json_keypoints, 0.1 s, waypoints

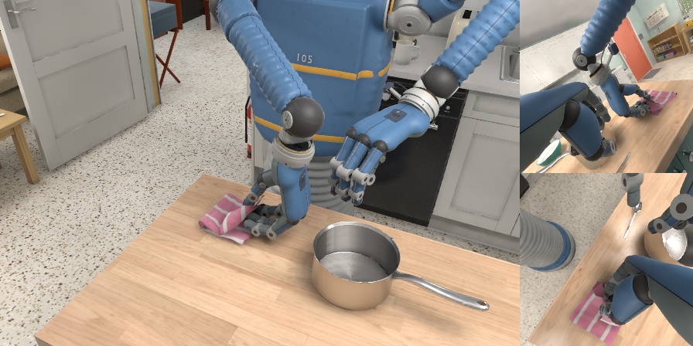R 662 84 50, 0 -77 -64, 0 64 -77, 5, tips 26 61 197, 37 92 200, 7 93 199, -22 94 194. L 599 300 140, 34 -16 -93, -84 39 -37, 50, tips 26 -37 198, 37 -113 200, 7 -113 200, -22 -113 194. Camera 1427 462 737, -74 -36 -57, -43 90 1
{"right": {"points": [662.5, 175.4, 127.2, 662.5, 75.4, 59.7, 662.4, 91.8, 40.2], "thumb": [26.3, 60.9, 196.7], "index": [36.9, 91.7, 200.0], "middle": [7.1, 92.8, 198.8], "ring": [-22.0, 94.2, 193.9]}, "left": {"points": [558.5, 319.4, 251.0, 569.3, 314.0, 126.5, 628.5, 286.5, 152.7], "thumb": [26.3, -36.9, 198.1], "index": [37.4, -112.8, 199.8], "middle": [7.1, -113.2, 199.5], "ring": [-21.8, -113.5, 193.6]}}

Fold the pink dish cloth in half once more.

{"right": {"points": [662.2, 176.1, 130.9, 661.3, 71.9, 67.8, 661.5, 99.5, 36.1], "thumb": [26.1, 50.2, 198.4], "index": [36.9, 97.8, 200.0], "middle": [7.1, 97.8, 199.8], "ring": [-22.0, 98.4, 193.9]}, "left": {"points": [558.5, 318.5, 251.1, 568.7, 313.6, 126.7, 627.7, 286.9, 152.1], "thumb": [26.2, -37.2, 198.1], "index": [36.9, -112.7, 199.8], "middle": [6.9, -112.8, 199.5], "ring": [-21.7, -113.8, 193.6]}}
